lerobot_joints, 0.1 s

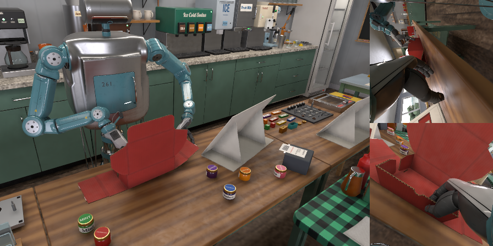R joints 10 26 -55 127 -7 -76 65, 332 -42 51, 0 26 -96, 100 4 1, 0, tips 14 39 124, 20 51 125, 4 52 125. L joints -32 53 -7 113 -62 16 31, 332 289 19, 77 0 -64, -4 100 -5, 61, tips 15 -9 125, 21 -85 126, 4 -85 125. Torso joints 339. Base. Camera 1282 -382 706, -74 51 -44, 55 83 4
{"right_j1.pos": 10.3, "right_j2.pos": 26.2, "right_j3.pos": -55.1, "right_j4.pos": 127.2, "right_j5.pos": -7.0, "right_j6.pos": -76.1, "right_j7.pos": 65.3, "right_grip.pos": 0, "right_thumb_x.pos": 13.9, "right_thumb_y.pos": 39.2, "right_thumb_z.pos": 123.5, "right_index_x.pos": 20.4, "right_index_y.pos": 50.7, "right_index_z.pos": 125.3, "right_middle_x.pos": 4.1, "right_middle_y.pos": 51.9, "right_middle_z.pos": 124.6, "left_j1.pos": -32.3, "left_j2.pos": 53.2, "left_j3.pos": -7.4, "left_j4.pos": 112.9, "left_j5.pos": -62.2, "left_j6.pos": 15.8, "left_j7.pos": 30.7, "left_grip.pos": 63, "left_thumb_x.pos": 15.3, "left_thumb_y.pos": -8.9, "left_thumb_z.pos": 124.6, "left_index_x.pos": 21.2, "left_index_y.pos": -84.9, "left_index_z.pos": 125.7, "left_middle_x.pos": 3.9, "left_middle_y.pos": -84.5, "left_middle_z.pos": 125.3, "t1.pos": 339.5, "forward.pos": 0.0, "left.pos": 0.0, "turn_left.pos": 0.0}

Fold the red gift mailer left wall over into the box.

{"right_j1.pos": 9.6, "right_j2.pos": 26.3, "right_j3.pos": -55.5, "right_j4.pos": 125.6, "right_j5.pos": -8.2, "right_j6.pos": -74.1, "right_j7.pos": 65.7, "right_grip.pos": 0, "right_thumb_x.pos": 15.5, "right_thumb_y.pos": 65.8, "right_thumb_z.pos": 110.8, "right_index_x.pos": 19.3, "right_index_y.pos": 31.4, "right_index_z.pos": 115.7, "right_middle_x.pos": 4.6, "right_middle_y.pos": 44.7, "right_middle_z.pos": 120.8, "left_j1.pos": -32.1, "left_j2.pos": 53.3, "left_j3.pos": -7.5, "left_j4.pos": 112.8, "left_j5.pos": -62.1, "left_j6.pos": 15.8, "left_j7.pos": 30.9, "left_grip.pos": 64, "left_thumb_x.pos": 15.4, "left_thumb_y.pos": -8.6, "left_thumb_z.pos": 124.6, "left_index_x.pos": 21.3, "left_index_y.pos": -85.6, "left_index_z.pos": 125.9, "left_middle_x.pos": 3.6, "left_middle_y.pos": -84.6, "left_middle_z.pos": 125.3, "t1.pos": 339.4, "forward.pos": 0.1, "left.pos": 0.0, "turn_left.pos": 0.0}
